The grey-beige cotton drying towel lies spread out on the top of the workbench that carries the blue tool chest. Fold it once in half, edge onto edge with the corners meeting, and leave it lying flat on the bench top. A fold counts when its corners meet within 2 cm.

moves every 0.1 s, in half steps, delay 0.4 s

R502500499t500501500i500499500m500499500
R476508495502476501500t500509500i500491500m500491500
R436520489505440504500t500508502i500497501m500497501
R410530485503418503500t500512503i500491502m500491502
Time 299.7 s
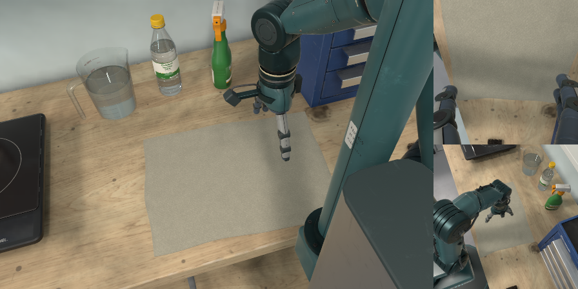C549 R519630369500600500473500596106t500437622i510562623m490562623e555547332

R404532485502410501500t500504499i500495499m500495499
R407532484502408501500t500507498i500491499m500491499
R408532480499410502500i500493498m500493498
R410532481499416502500t500506499i500491499m500491499
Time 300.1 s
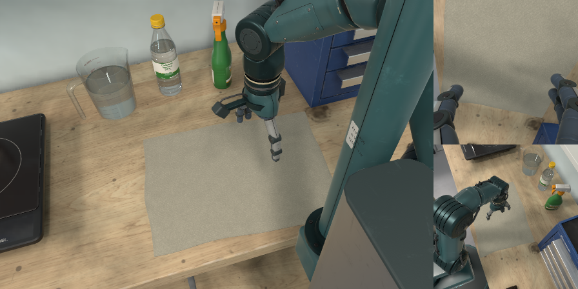C549 R510633368499600502447498585099t500444624i510557624m490557624e551548333

R409532484499422502500t500506500i500489500m500489500
R410532485499438502500t500507500i500488500m500488500
R414530486501458502500t500507500i500488500m500488500e437566508
R420526488501472502500t500507500i500488500m500488500e445574508
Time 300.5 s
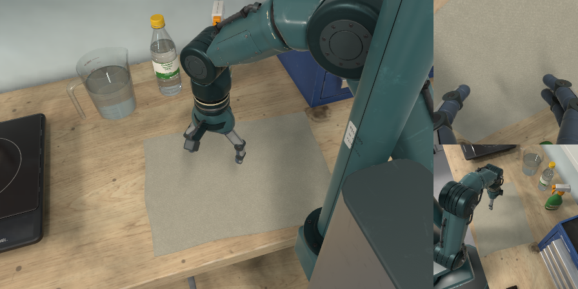C549 R489640365499600500406499533080t500452622i510547623m490547623e535555337

R426524488501476502500t500507500i500488500m500488500e444578506
R447518490499482502500t500508500i500495500m500495500e458560502
R476508495t500508500i500495500m500495500
Rt500512500i500496500m500496500
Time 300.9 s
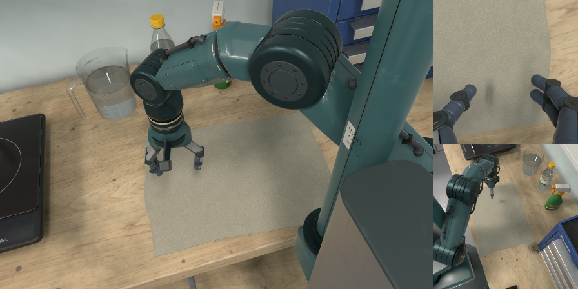C549 R471646362499600500400498495061t500459622i510535623m490535623e520566338

Rt500506499i500494499m500494499
Rt500515495i500486496m500486496
Rt500504499i500498499m500498499
Rt500510498i500494499m500494499
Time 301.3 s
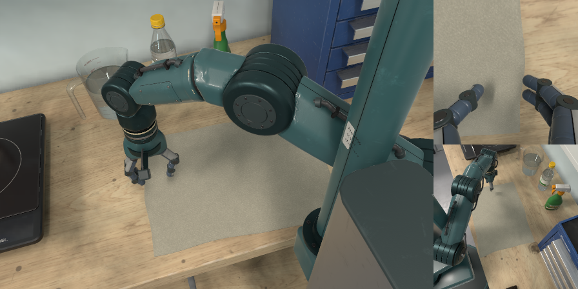C549 R459650361498600499402498482041t500469623i510525623m490525623e512578338

R505496497t500497502i500506502m500506502
Rt500496502
R505498497
hold
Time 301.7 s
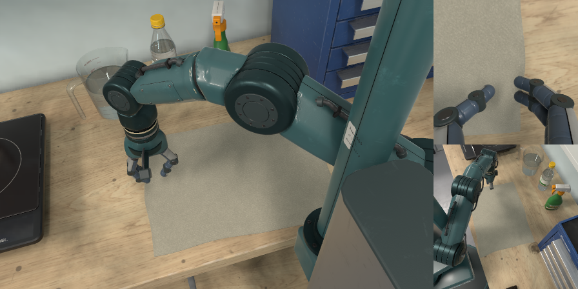C549 R459650361498600499402498483021t500480620i510516621m490516621e512577338

hold
R501530496501500498500e490530505
R501560496501500496500e483552507
R502558499
R502538501
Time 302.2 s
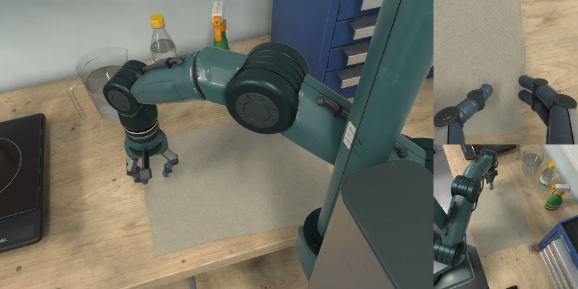C549 R460650361498600499402498483029t500478622i510521623m490521623e512577338

R502522499
R502512499t500503500i500497500m500497500
R507506498t500504499
R509506499t500507498i500495499m500495499
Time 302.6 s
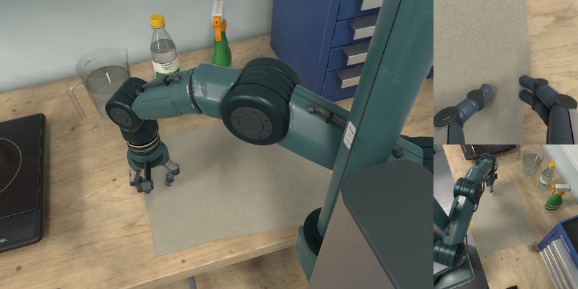C549 R459659361500600499402500483029t500478622i510521623m490521623e511584339

R510506501t500510497i500493498m500493498
R512506502501500498500
R513504500i500495499m500495499
R511502497t500504499
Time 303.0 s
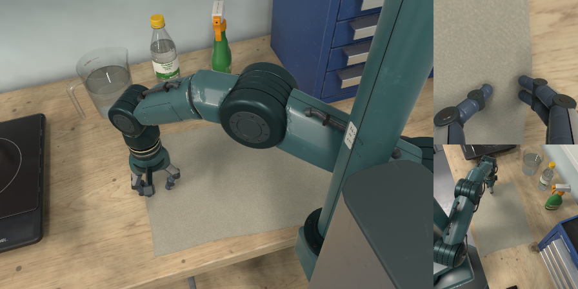C549 R459662361499600500402499483026t500479622i510520623m490520623e510585339

R511502499i500497500m500497500
R513500500
R513500500t500502500i500498500m500498500
R511500499
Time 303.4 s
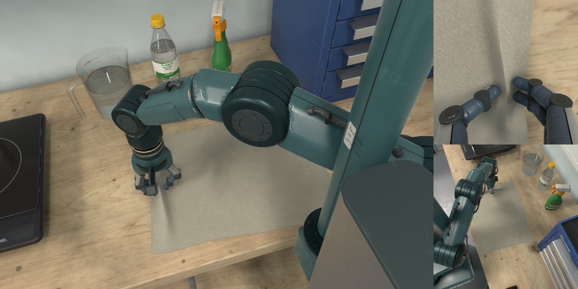C549 R460662361500600500402500483011t500488619i510513621m490514621e511585340

Rt500502500i500498500m500498500
R507498498
R507488498t500502500i500498501m500498501
R513474500
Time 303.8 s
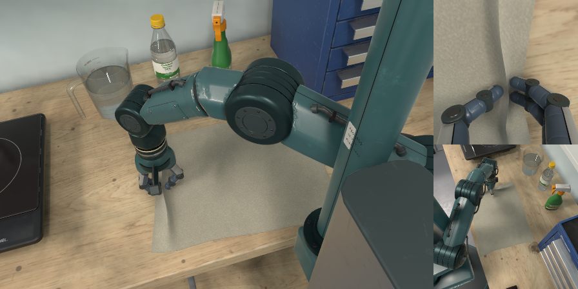C549 R462662361500600500402500483005t500491619i510511620m490511620e512584340

R527470502t500502500i500498500m500498500
R542470505t500502500i500497500m500497500
R553474506t500502500
R555478506t500503499i500497499m500497499
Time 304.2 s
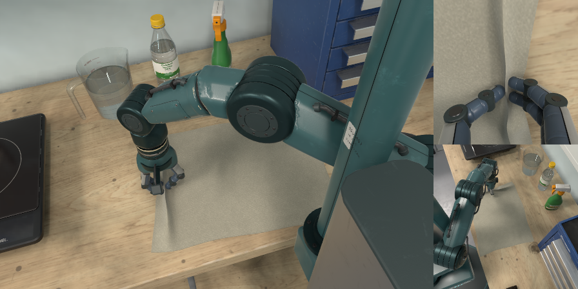C549 R463662361500600500402500483002t500493619i510509621m490509621e513583340

R537486503i500497499m500496499
Rt500504499
Ri500497499
hold
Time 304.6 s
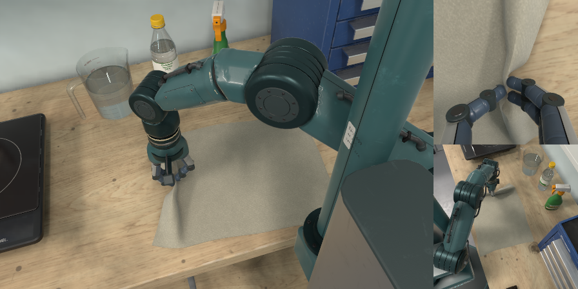C549 R470656363500600500402500483000t500494619i510507621m490507622e520576341

Ri500496499
hold
R515496500
R540492506m500495499
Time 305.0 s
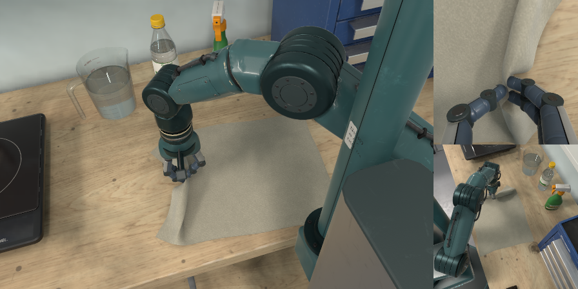C549 R474654363500600500402500483000t500494620i510507622m490507622e523574341

R564490509t500504498
R576490511t500505498
R582490513i500496498m500496498
R588490514
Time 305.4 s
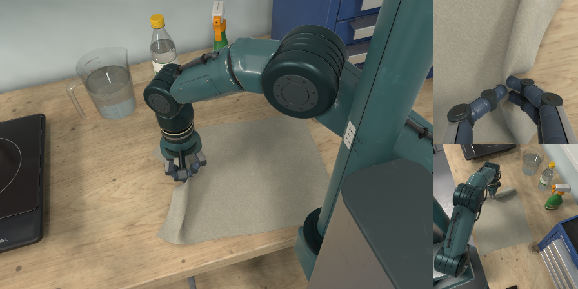C549 R476654364500600500402500483000t500494620i510507622m490507622e524574341

R584492513499500502500
R570494509497500510500i500496499
R562496509496500520500
R570492511492500533500
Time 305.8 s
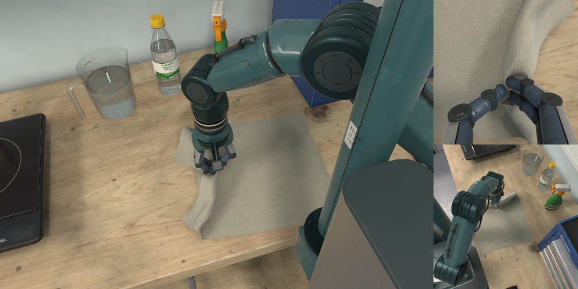C549 R492652366500600500402500483000t500494620i510506622m490506622e536567342

R578488511491500543500
R578486511492500548500
R572488512491500550500
R564494509490500551500
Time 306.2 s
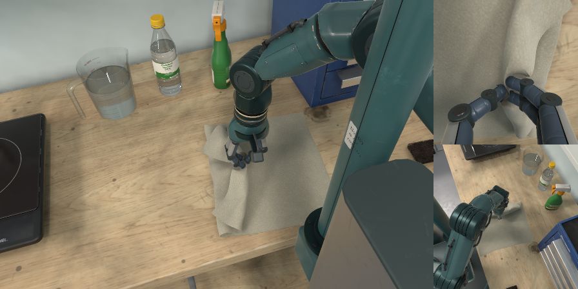C549 R507651369489599498402489483000t500494620i510506622m490506622e550562342

R551498510493500544500
R525498506497500524500
hold
R499500498499498502500
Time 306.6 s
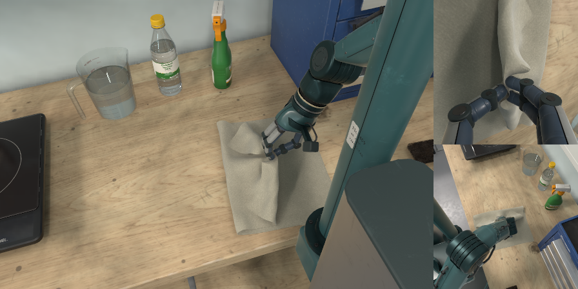C549 R521649371460591493410459485000t500494620i510506622m490506622e572559342

hold
hold
hold
R511504504496500513500
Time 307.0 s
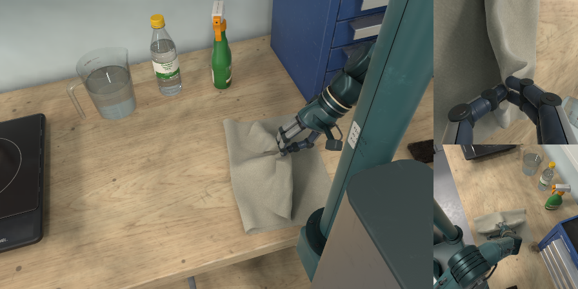C549 R527648372442581490420441486000t500495620i510506622m490506622e582562342

R520510510494500527500
R524514511494500534500
R522516511495500536500
R519514508496500534500
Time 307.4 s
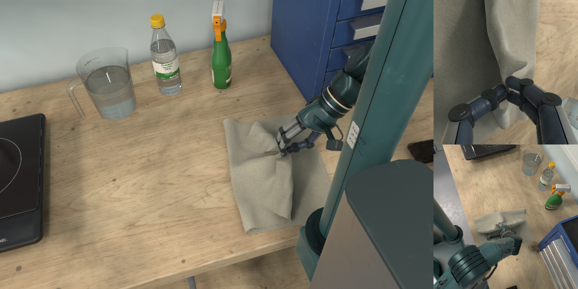C549 R527648372441580489421440486000t500495620i510506622m490506622e582562342

R515512507494502532500i500495498
R510506503496502520500
hold
hold
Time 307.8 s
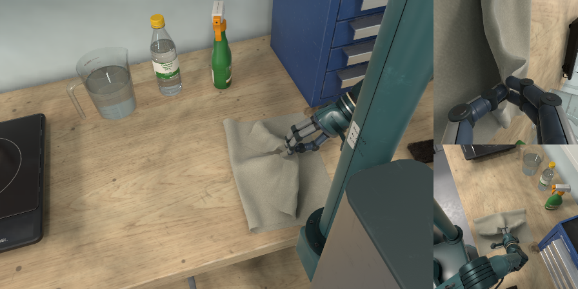C549 R532651375423563486438422489000t500495620i510506622m490506622e588570347

R499500498
hold
hold
hold
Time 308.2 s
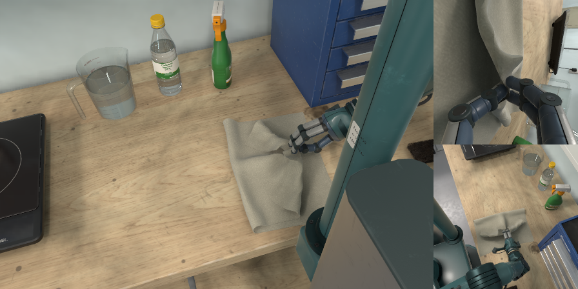C549 R533652376416553485448415491000t500495620i510506622m490506622e592576350

R510500495
R518502495
R516502496
hold
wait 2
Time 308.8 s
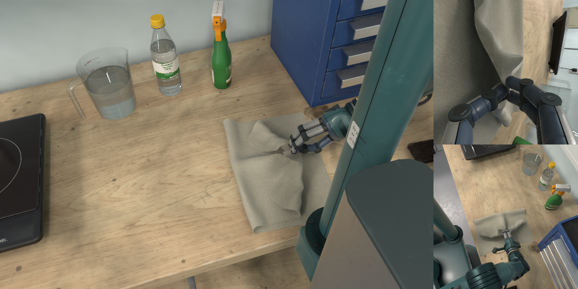C549 R534653376416553485448415491000t500495620i510506622m490506622e592576350

hold
hold
R499500498
R497500497
hold
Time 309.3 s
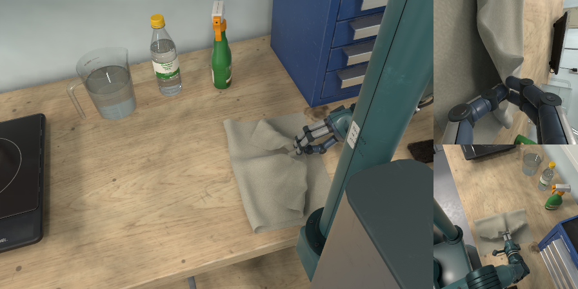C549 R536653376416553485448415491000t500495620i510506622m490506622e593577350

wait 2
R507498498t500503499i500497499m500498499
R517496499t500495501i500505500m500505500
R535490502t500486502i500513501m500513501
R544484505t500483502i500515501m500515501
R532486504
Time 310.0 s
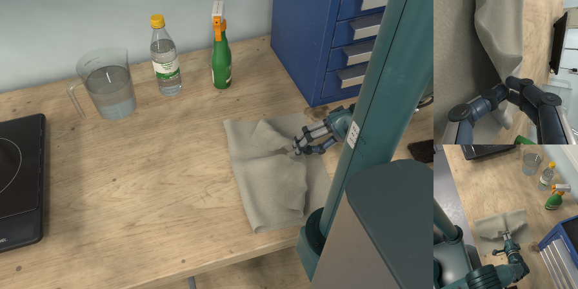C549 R536653376416553485448415491000t500495620i510506622m490506622e593577350

hold
Rt500498500
R499500498
hold
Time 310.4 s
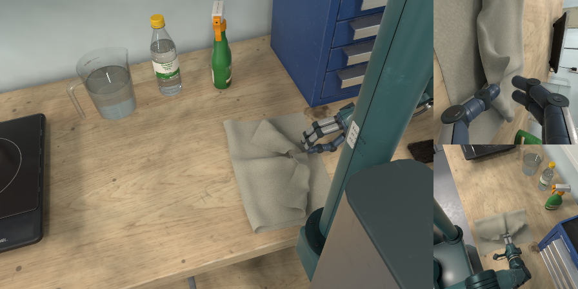C549 R542651376416553486448415492018t500483622i510516623m490516623e597576350

hold
R499490498
R499476498e499480502
R499460498e499464504
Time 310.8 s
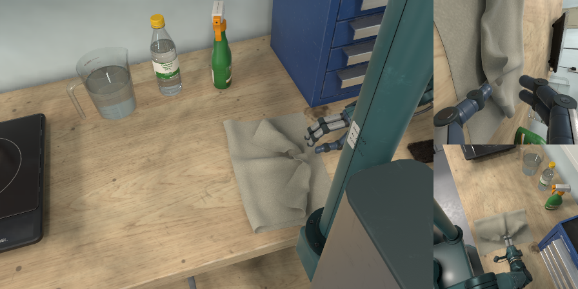C549 R544651377416553485448415492029t500477622i510522623m490521623e598575349

R499450498e499454504
R499448498e499452502
R501452498e501454502
R501452498e501456502
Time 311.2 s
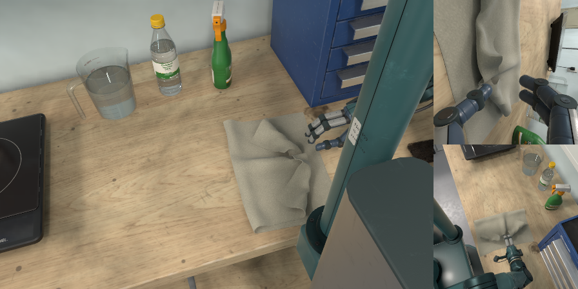C549 R544648377416553485448415491030t500477622i510522623m490522623e598573349

R501452498e501456502
R499454496e499456504
R499458496e498460506
R499466498e498466508
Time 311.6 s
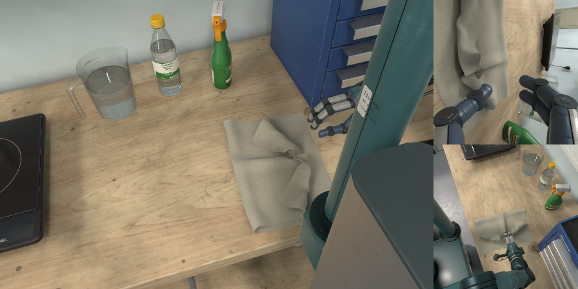C549 R544636377416553485448415491030t500477622i510522623m490522623e598563349

R499482498e498484506
Re498498508
hold
hold
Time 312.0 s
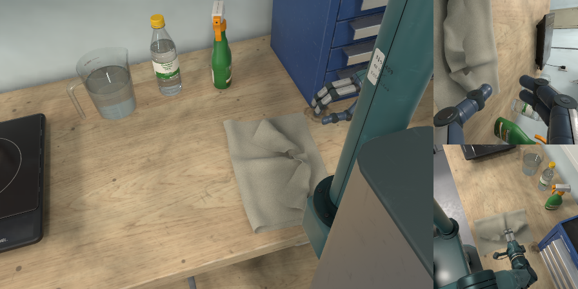C549 R544627377416553485448415491030t500477622i510522623m490522623e598553349

hold
R488508492502506488500t500502500i500498500m500499500
R475520486501512475500t500510500i500490500m500490500
R470524482501516469500t500512500i500488500m500489500
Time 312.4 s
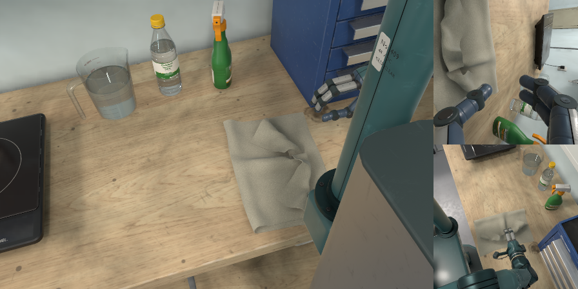C549 R543626377416553485448415492030t500477622i510522623m490522623e598550350

R468524482501516469500t500508500i500492500m500492500
R468524482501516469500t500504499i500496499m500497499
R469526484501516469500t500503500i500497500m500497500
R472526483502516467500t500502499i500498499m500499499
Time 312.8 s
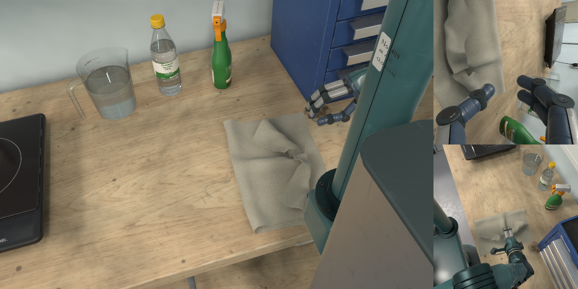C549 R540629375422562490438422494020t500483622i510517623m490517623e595548348

R472524481502516467500t500505498i500496499m500496499
R472524481501516469500t500501500i500499500m500500501
R474526484499516470500t500503499i500498499m500498500
R476526484497516470500t500505498i500496498m500496498
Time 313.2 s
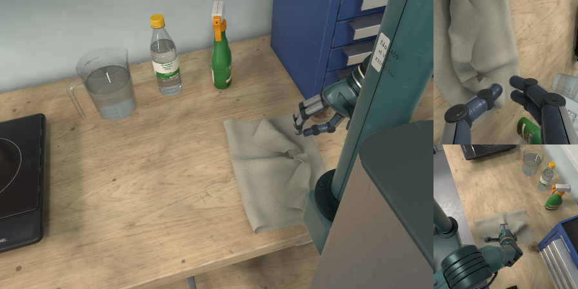C549 R534635373438579499421438503007t500489622i510510623m490511623e586544344

R477526485494518471500t500499500i500500501m500499500
R478528483494518471500t500501500i500499500m500498500
R480528483494518471500t500503499i500497499m500497499
R480524483494516473500t500497502i500501501m500501501
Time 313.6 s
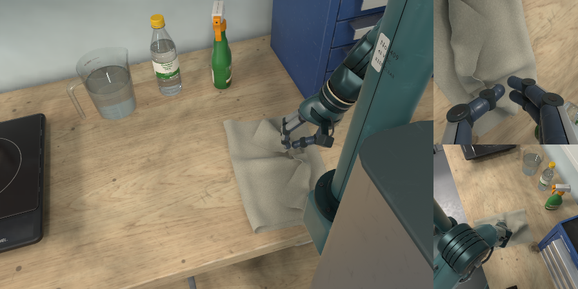C549 R529641369458591504410458513001t500493621i510508622m490509623e574541343

R482522484494514477500
R486518485496512480500
R491516489497510482500
R491514487496508486500i500501500
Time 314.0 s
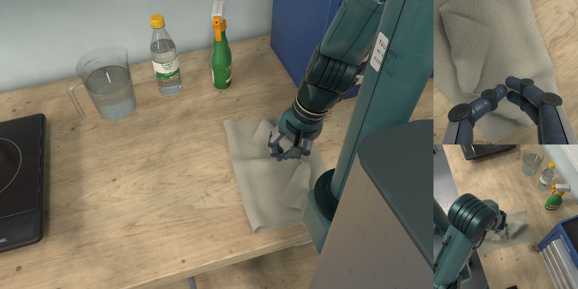C549 R525647367478598504406478527000t500495620i510506622m490506622e556539348

R492514485495508488500
R498514487498508487500
R503510490499506489500
hold
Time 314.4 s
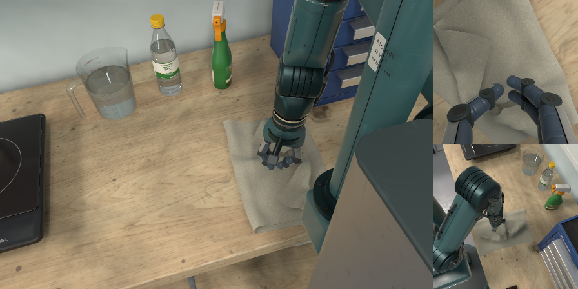C549 R521651365492600501407492535003t500491622i510508623m490509623e538538352

hold
hold
hold
hold
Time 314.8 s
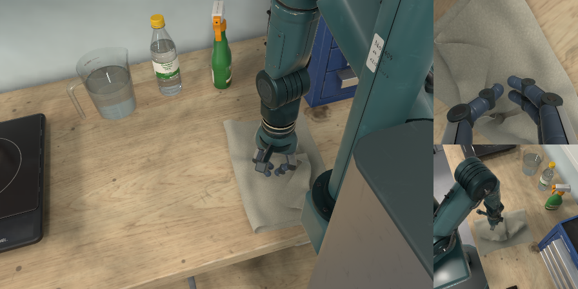C549 R520653363500600499408500539003t500491622i510509623m490509623e529540351

R504500499
R506500500
hold
hold
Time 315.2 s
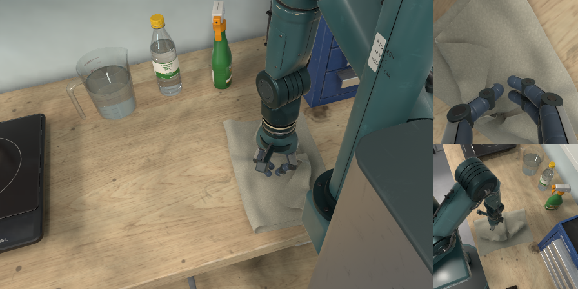C549 R520653363500600499408500540003t500491622i510509623m490509623e529540351

R502498499
hold
R499506496
R493524488
R489536482
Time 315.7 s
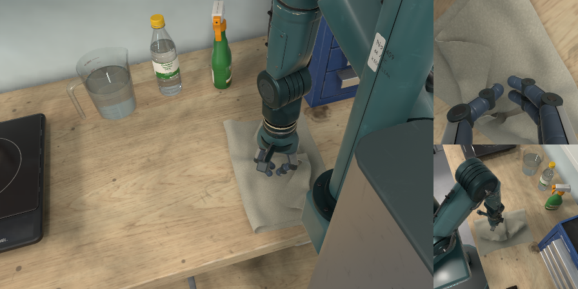C549 R521653363500600499408500540003t500491622i510509623m490509623e529540351

R492534485
R499522489502500501500e493524508
R513510491e518512503
R526502491e530504499
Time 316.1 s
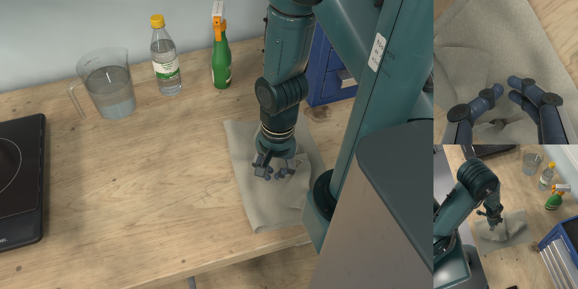C549 R519657362500600499408500540003t500491622i510509623m490509623e527542352

R535496488e533502495
R543496482e542500492
R553498479e556502488
R560498475e562502483
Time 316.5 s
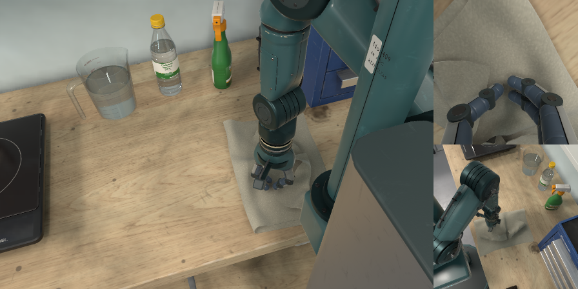C549 R520661360500600500408500540003t500491622i510509623m490509623e526547353

R549498477e553504483
R525498487e530502490
Re509502499
hold
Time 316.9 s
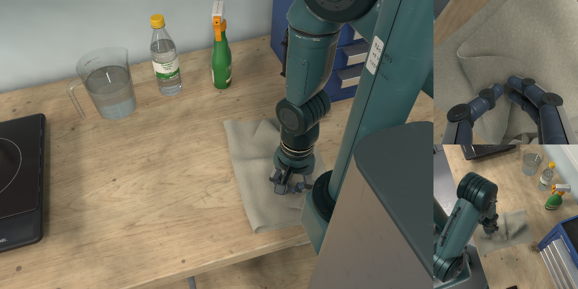C549 R530661356500600500408500540003t500491622i510509623m490509623e535547351

hold
hold
hold
R519500491
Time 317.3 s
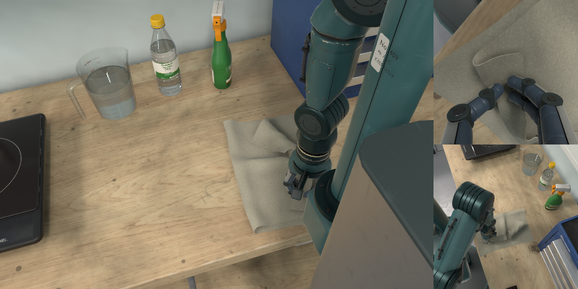C549 R535661354500600500408500540003t500491622i510509623m490509623e542547348

R536500484
R545498482
R547498483
R546500485
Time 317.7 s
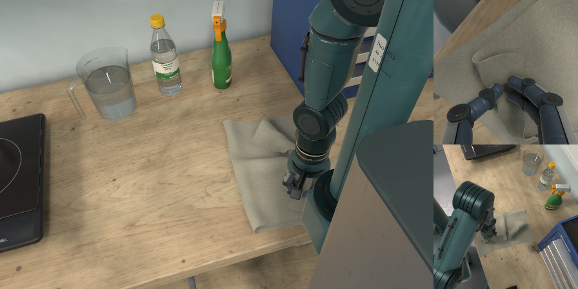C549 R535661354500600500408500539003t500491622i510509623m490509623e542547348

R543500484
R528500490
hold
hold
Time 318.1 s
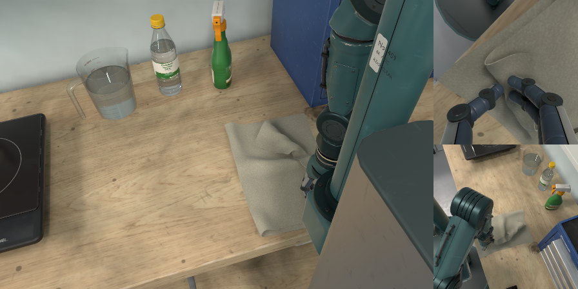C549 R544661350500600500408500539004t500491622i510509623m490509623e547546347

hold
hold
R503486497
R501472498
R488464498500492500500
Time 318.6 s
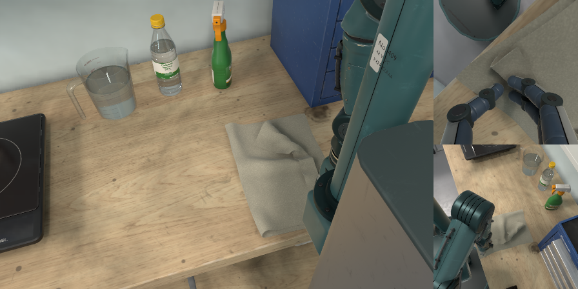C549 R548661349500600500408500539004t500491622i510509623m490509623e549546348

R467464498500484500500
R443478495500478500500
R431496491500476500500
R454504492500484500500
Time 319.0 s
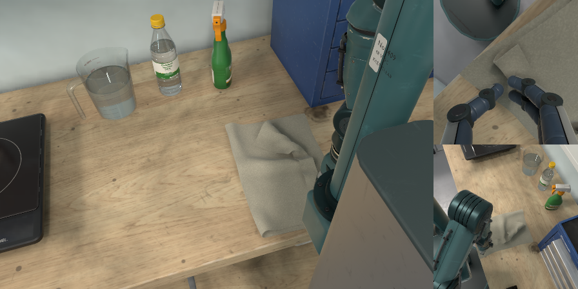C549 R548657349500600500408500539004t500491622i510509623m490509623e551544347

Re465500512
Re474498515
Re476496516
Re474496515
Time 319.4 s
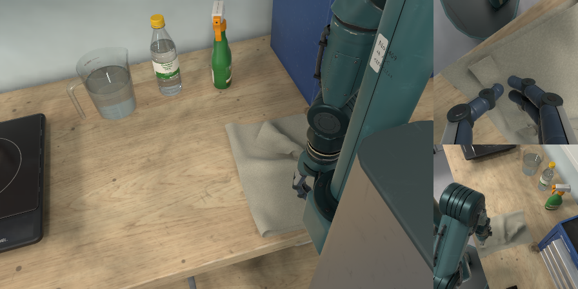C549 R536654348500600500403500524004t500491622i510509623m490509623e547540342

Re474496515
hold
hold
R504492522499488491500t500492500i500508500m500508500
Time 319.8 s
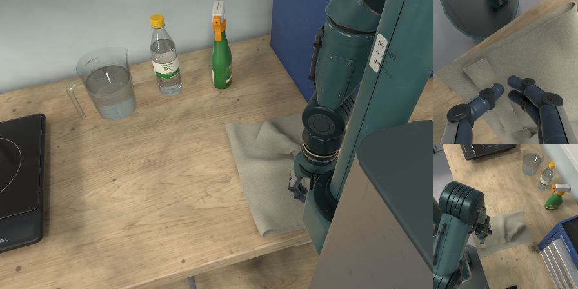C549 R536654348500600500403500523004t500491622i510509623m490509623e545540342

R507484546498476480500t500483500i500517500m500516500
R510486557497470476500t500477500i500524500m500523500
R510492555499470477500t500474500i500526500m500526500
R509496553501470477500
